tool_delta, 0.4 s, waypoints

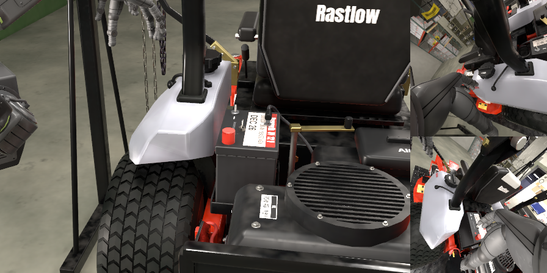R -134 259 929, 0 100 0, 82 0 58, 75, tips 13 -4 104, 18 82 106, 3 83 105, -10 83 102, -24 83 88. L -213 284 1220, 0 100 0, -81 0 -59, 81, tips 13 10 103, 18 -89 104, 3 -90 105, -11 -90 102, -24 -88 86. Camera 1780, 0 45 89, 100 0 0

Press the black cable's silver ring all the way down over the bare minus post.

R478583540500499527465t500518500i500482500m500480500r500481500l501485504 L500500501500500500500
